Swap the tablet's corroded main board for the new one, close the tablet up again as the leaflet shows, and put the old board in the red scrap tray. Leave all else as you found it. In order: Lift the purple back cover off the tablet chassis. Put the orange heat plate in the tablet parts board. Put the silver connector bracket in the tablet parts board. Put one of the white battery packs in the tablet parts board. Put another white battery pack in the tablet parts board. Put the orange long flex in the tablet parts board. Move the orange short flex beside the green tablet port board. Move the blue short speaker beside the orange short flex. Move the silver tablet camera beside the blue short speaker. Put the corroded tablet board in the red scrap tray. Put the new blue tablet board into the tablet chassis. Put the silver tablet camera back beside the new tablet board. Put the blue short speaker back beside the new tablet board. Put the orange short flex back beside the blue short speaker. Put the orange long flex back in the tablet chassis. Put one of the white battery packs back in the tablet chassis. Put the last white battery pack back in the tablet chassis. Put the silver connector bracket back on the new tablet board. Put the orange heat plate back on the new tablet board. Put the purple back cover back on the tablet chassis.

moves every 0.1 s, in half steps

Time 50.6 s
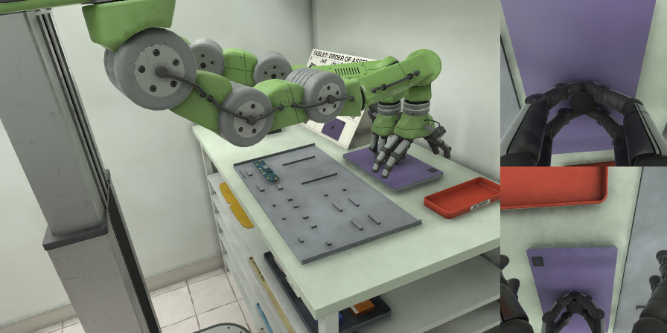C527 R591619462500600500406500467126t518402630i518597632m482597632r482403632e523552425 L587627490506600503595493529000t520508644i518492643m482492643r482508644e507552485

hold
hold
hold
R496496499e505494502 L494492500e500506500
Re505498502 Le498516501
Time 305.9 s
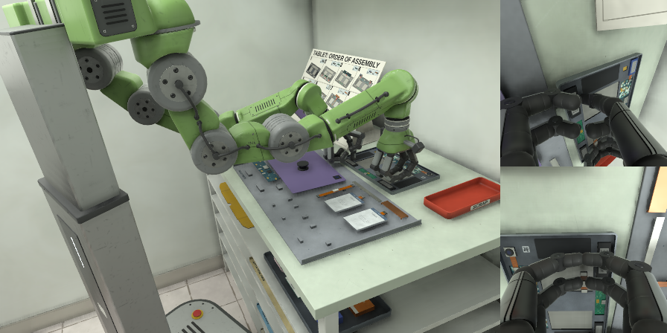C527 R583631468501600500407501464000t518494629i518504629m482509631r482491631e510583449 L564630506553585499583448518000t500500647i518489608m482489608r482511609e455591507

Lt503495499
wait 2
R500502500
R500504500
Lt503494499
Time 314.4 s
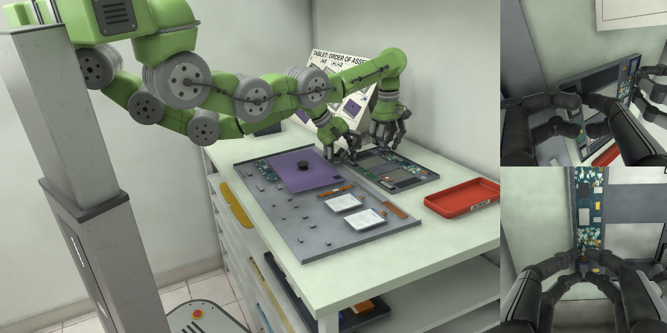C527 R593627514501600500407501464002t519488645i518507645m482507645r482492645e527561475 L564629506553585499583448518000t500500647i518489608m482489608r482511609e455591507

Rt500501500i500499500m500499500r500502500
Rt500505498i500493497m500493497r500508497
Rt500501500i500503501m500503501r500497501
Rr500496501 Lt503494499
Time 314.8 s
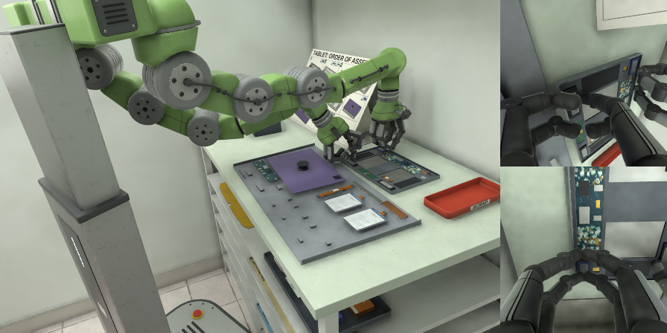C527 R593627514501600500407501464001t519490645i518507645m482508646r482492646e527561475 L564630506553585499583448518000t501501646i518489608m482489608r482511609e455591507

Lt503493499
hold
hold
R497500503503500501500
R495500508
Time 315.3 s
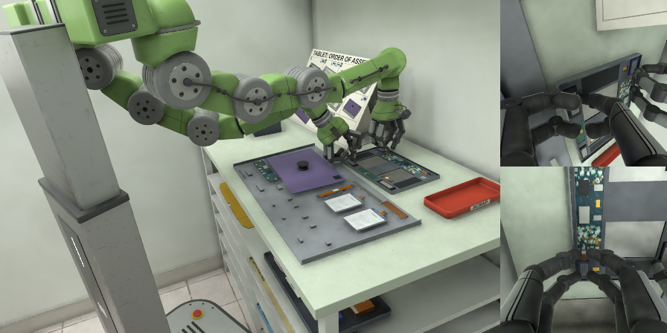C527 R593627515501600500407501464006t519489646i518511646m482511647r482489646e527561475 L564630506553585499583448518000t500500647i518489608m482489608r482511609e455591507

R493500511504500501500
R494500513504498501500
R493500511504500501500
R493500511504500501500
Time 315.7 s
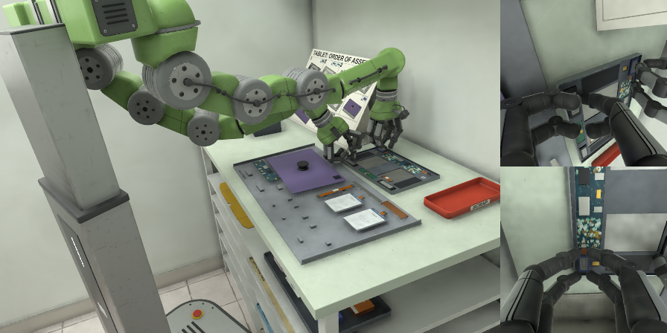C527 R592626517500600503407501464006t519489646i518511646m482511647r482489646e526562475 L564630506553585499583448518000t500500647i518489608m482489608r482511609e455591507

R493500509505500502500
R495500510
R495500510504500501500 Lt503493499
R493500511504500501500
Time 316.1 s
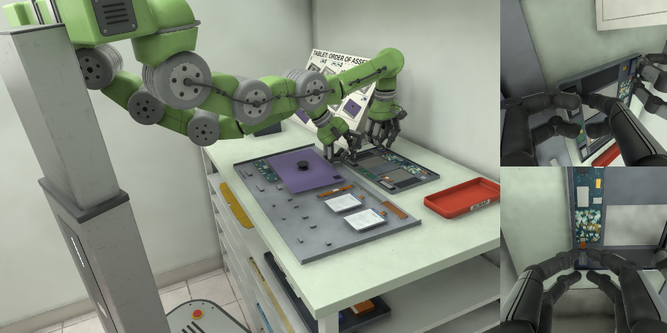C527 R591627519499600506407502464006t519489646i518511646m482511647r482489646e525563475 L564630506553585499583448518000t500500647i518489608m482489608r482511609e455591507

R493500511504500501500
R493502511504500501500
R493502511504500501500
R495500508
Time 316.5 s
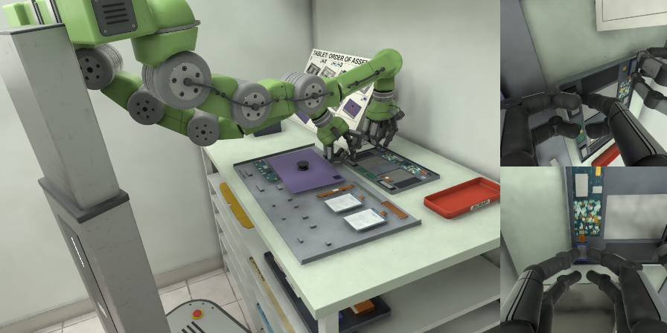C527 R589627521499600509407503464006t519489646i518511646m482511647r482489646e525565475 L564629506553585499583448518000t500500647i518489608m482489608r482511609e455591507

Lt504494499
R498502501501500502500
hold
hold
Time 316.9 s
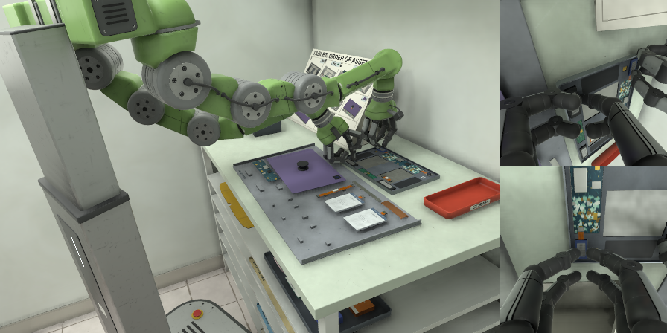C527 R589627522498599510407502464006t519489646i518511646m482511647r482489646e525565475 L564629506553585499583448518000t500500647i518489608m482489608r482511609e455591507

Lt504494498
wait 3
R500502500 Lt503494499
R500504500498500501500
R500506500
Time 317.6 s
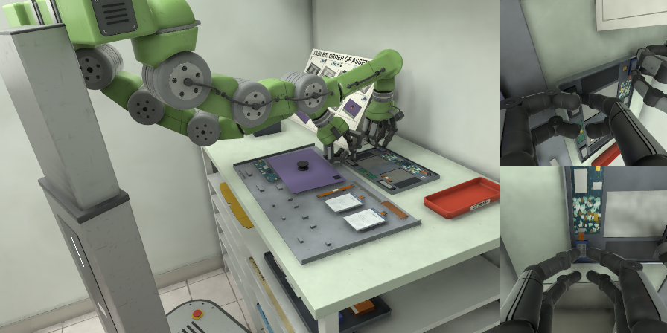C527 R589627522498599510407502464006t519489646i518511646m482511647r482489646e525564476 L564630506553585499583448518000t500500647i518489608m482489608r482511609e455591507

hold
R500504500
hold
R498502501
R498502501
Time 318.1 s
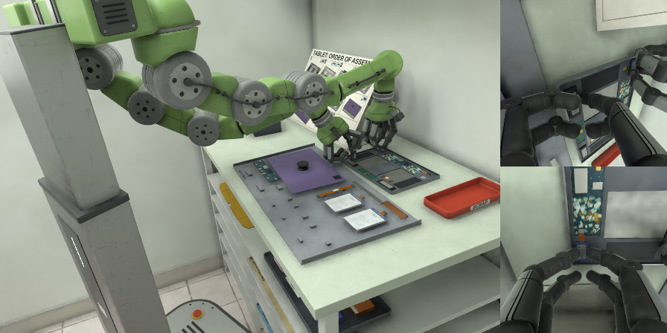C527 R589628522498600509407501464006t519489646i518511646m482511647r482489646e525564476 L564630506553585499583448518000t500500647i518489608m482489608r482511609e455591507

R498504501
hold
hold
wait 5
R501502502
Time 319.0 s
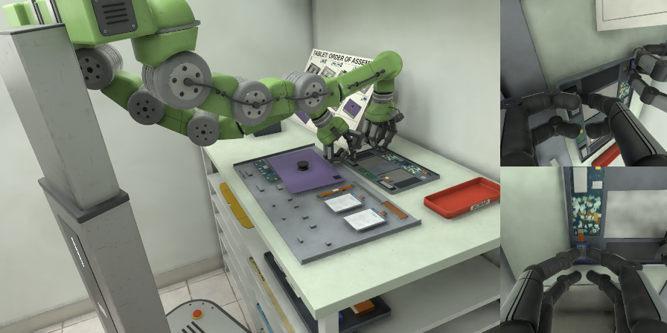C527 R589628522498600509407502464006t519489646i518511646m482511647r482489646e525564476 L564630506553585499583448518000t500500647i518489608m482489608r482511609e455591507

R501504502
R500504500
hold
R500502500
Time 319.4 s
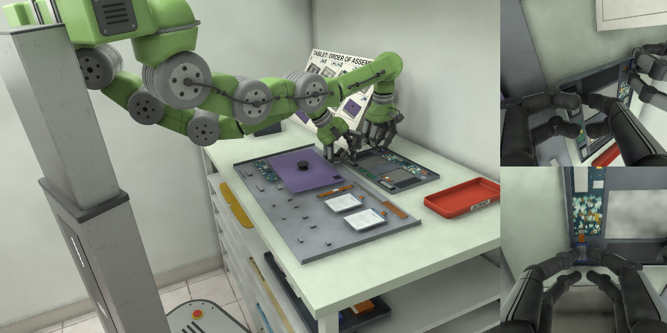C527 R589629522498600509407501464006t519489646i518511646m482511647r482489646e525564476 L564630506553585499583448518000t500500647i518489608m482489608r482511609e455591507

R498504501
R498504501
hold
R498506501t500500501
hold
Rt500499501
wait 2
R498502501
hold
R498502501
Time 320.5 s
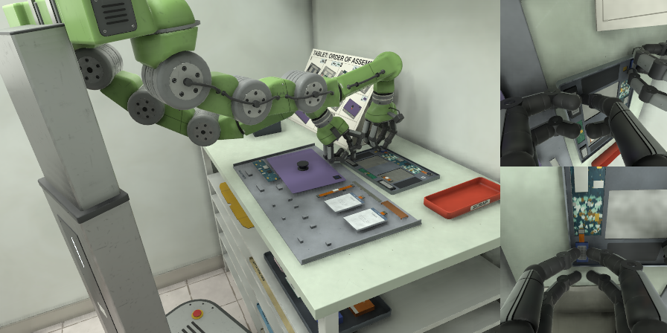C527 R589629522498600509407502464006t519489647i518511646m482511647r482489646e525564476 L564630506553585499583448518000t500500647i518489608m482489608r482511609e455591507

hold
Rt500498501 Lt503494498
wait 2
Rt500505500i500495500m500495500r500505500
Lt504493498
Rt500506500m500494500
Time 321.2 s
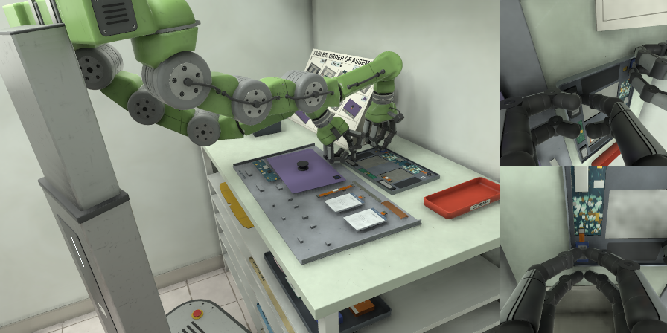C527 R589629522498600509407502464002t519491647i518509647m482507647r482492647e525564476 L564630506553585499583448518000t500500646i518489608m482489608r482511609e455591507

Rt500502499i500499499m500498499r500501499
Rt500508496i500490495m500490495r500509496 Lt503493499
Rt500514493i500481490m500482490r500518491
Rt500518490i500475486m500477486r500523487
Rm500478487 Lt504493499
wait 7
Lt504494498
hold
hold
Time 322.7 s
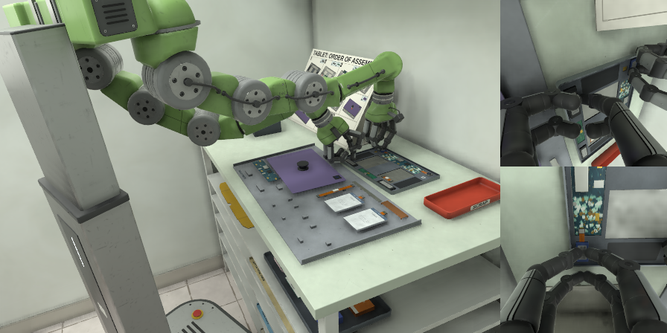C527 R589629522498600509407502464002t519491647i518509647m482505645r482495645e525564476 L564630506553585499583448518000t500500647i518489608m482489608r482511609e455591507

R497502499
hold
R497500499
hold
R497498499 Lt503494499
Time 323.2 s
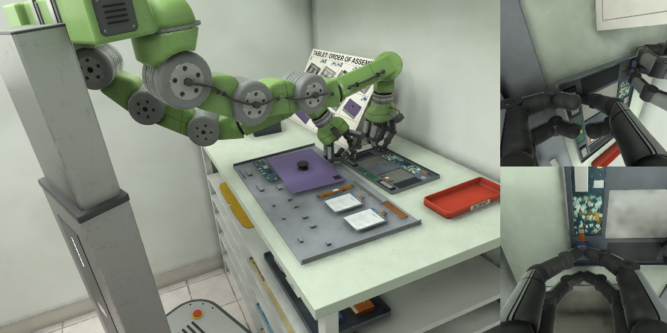C527 R589629522498600509407502464002t519491647i518509647m482505645r482495645e525565476 L564630506553585499583448518000t500500646i518489608m482489608r482511609e455591507

hold
R497496499
hold
R497494499
hold
R497492499
Lt504494500
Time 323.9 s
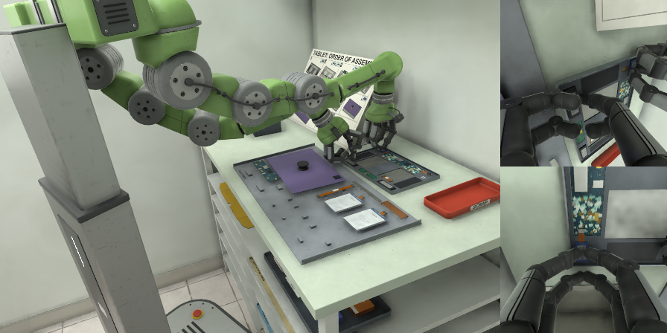C527 R589628522498600510407502464001t519491647i518508647m482505645r482495645e525565476 L564630506553585499583448518000t500500646i518489608m482489608r482511609e455591507

R497492499
hold
R501498502
hold
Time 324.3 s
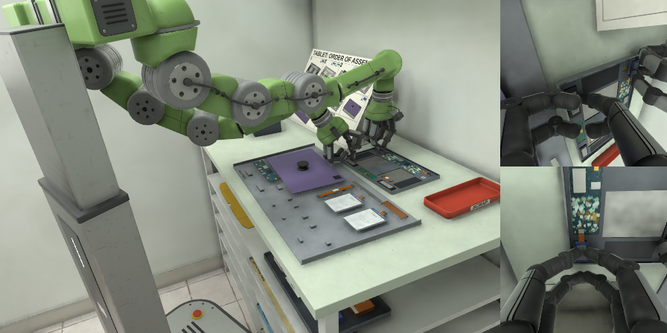C527 R589627522498600509407502464001t519491647i518508647m482505645r482495645e525564476 L564629506553585499583448518000t500500647i518489608m482489608r482511609e455591507

R501498502 Lt503494498
hold
R500498500
R499498498
